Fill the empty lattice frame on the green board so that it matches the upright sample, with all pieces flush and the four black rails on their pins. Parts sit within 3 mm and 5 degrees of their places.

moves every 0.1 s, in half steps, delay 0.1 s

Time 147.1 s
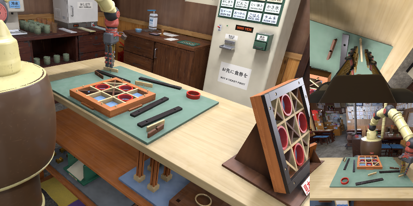C525 R448612618499600500536500593023e415483537

R500506494
R500512496500498500500
R500514496
R500510498
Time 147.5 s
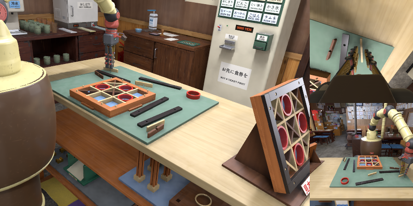C525 R448614618499600499534501594023e416485538

R500506498
Re500522500
hold
hold
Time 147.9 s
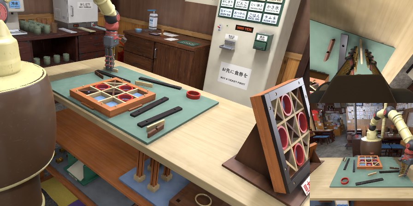C525 R448616618499600500534501594023e416486538

R500494498502500498478
R500496496
R500496496500500500500
hold
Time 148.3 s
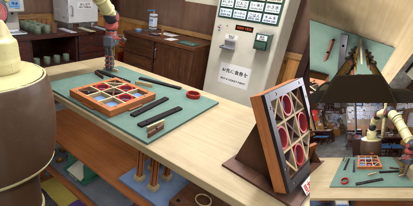C525 R448616618500600500534500594023e415486538

hold
hold
hold
hold
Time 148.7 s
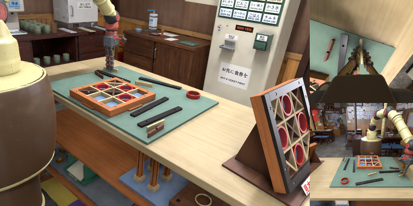C525 R449616618500600500534500594008e416486538

hold
hold
hold
hold
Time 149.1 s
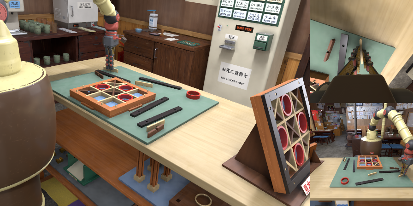C525 R449616618500600500534500594007e416486538

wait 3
R500494496
hold
R500496496
hold
R500494496
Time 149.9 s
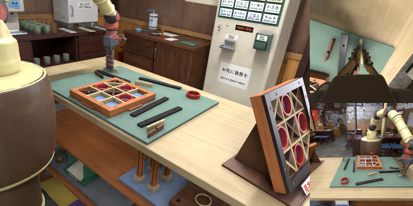C525 R449616618500600500534500594007e416486538

R500482498
R500468496
R498448488500502500500
R497436474500508500500
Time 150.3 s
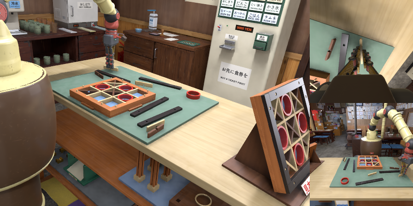C525 R448611617500600500535500594007e415482536

R494440442500520500500
R490462408500530500500
R489480392500534502500
R487490388498536502500
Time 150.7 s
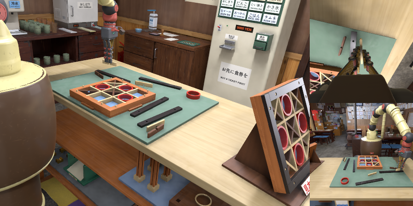C525 R447603604500600501549499587007e413467525

R487496388496538502500
R487500388498538500500
R489498388498538500500
R487496388498536500500
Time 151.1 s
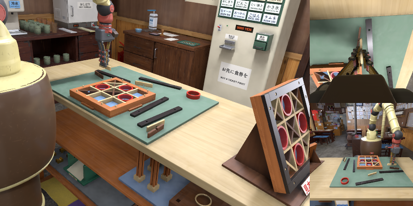C525 R445603581500600501570499571007e411457512

R487496388498536500500
R487496388498538500500
R487496388498538502500
R489496388498538502500
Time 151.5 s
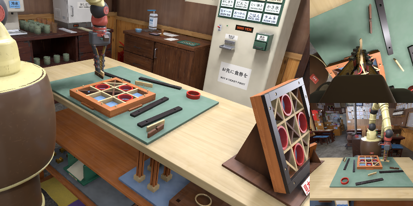C525 R442602558500600501587499549007e409450500

R489498388498536500500
R487498390498536500500
R487496396498534500500
R489498406498532500500
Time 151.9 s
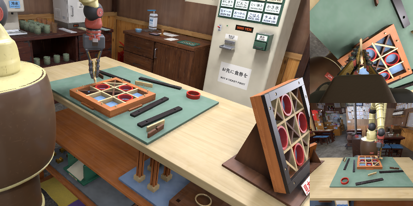C525 R440602535500600501597500525007e407444487

R492506424498526500500
R495514446498518500500
R499518470498510500500
R500518488
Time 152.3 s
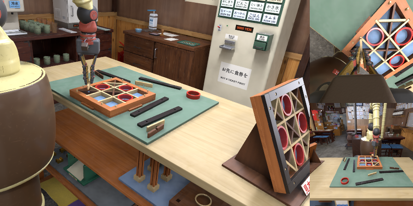C525 R439605521500600501600500508007e407444483

R500510496
hold
hold
hold
